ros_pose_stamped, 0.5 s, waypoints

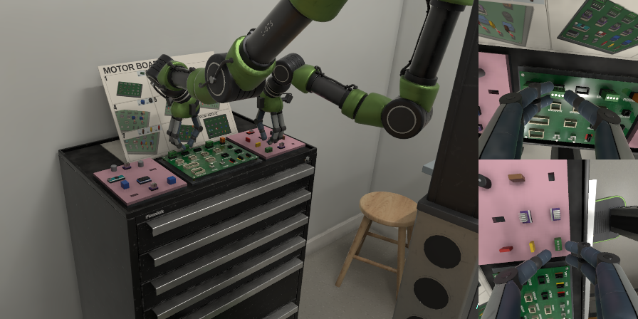R 517 -176 64, -5 1 -100, -99 13 5, 20, tips 0 -19 145, 12 18 147, -12 18 146. L 670 29 54, 0 3 -100, -13 -99 -3, 15, tips 0 17 145, 12 -15 146, -12 -15 147. Base. Camera -286 844 593, 61 -67 -43, -73 -68 3
right_pose: {position: {x: 0.5167, y: -0.1757, z: 0.0641}, orientation: {x: 0.659, y: -0.752, z: -0.018, w: 0.014}}
right_gripper: {position: 0.0204}
right_thumb: {thumb_x: 0.0000, thumb_y: -0.0191, thumb_z: 0.1449}
right_index: {index_x: 0.0115, index_y: 0.0184, index_z: 0.1465}
right_middle: {middle_x: -0.0115, middle_y: 0.0184, middle_z: 0.1465}
left_pose: {position: {x: 0.6705, y: 0.0293, z: 0.0543}, orientation: {x: -0.998, y: 0.063, z: 0.000, w: 0.013}}
left_gripper: {position: 0.0149}
left_thumb: {thumb_x: 0.0000, thumb_y: 0.0168, thumb_z: 0.1446}
left_index: {index_x: 0.0115, index_y: -0.0153, index_z: 0.1465}
left_middle: {middle_x: -0.0115, middle_y: -0.0150, middle_z: 0.1466}
base: {forward: 0.0000, left: 0.0000, turn_left: 0.000}

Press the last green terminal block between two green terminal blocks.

right_pose: {position: {x: 0.5153, y: -0.1770, z: 0.0596}, orientation: {x: 0.662, y: -0.749, z: -0.021, w: 0.018}}
right_gripper: {position: 0.0202}
right_thumb: {thumb_x: 0.0000, thumb_y: -0.0188, thumb_z: 0.1449}
right_index: {index_x: 0.0115, index_y: 0.0177, index_z: 0.1464}
right_middle: {middle_x: -0.0115, middle_y: 0.0179, middle_z: 0.1464}
left_pose: {position: {x: 0.6707, y: 0.0295, z: 0.0542}, orientation: {x: -0.998, y: 0.068, z: -0.001, w: 0.013}}
left_gripper: {position: 0.0011}
left_thumb: {thumb_x: 0.0000, thumb_y: 0.0079, thumb_z: 0.1416}
left_index: {index_x: 0.0115, index_y: -0.0082, index_z: 0.1441}
left_middle: {middle_x: -0.0115, middle_y: -0.0063, middle_z: 0.1436}
base: {forward: 0.0002, left: -0.0003, turn_left: 0.000}
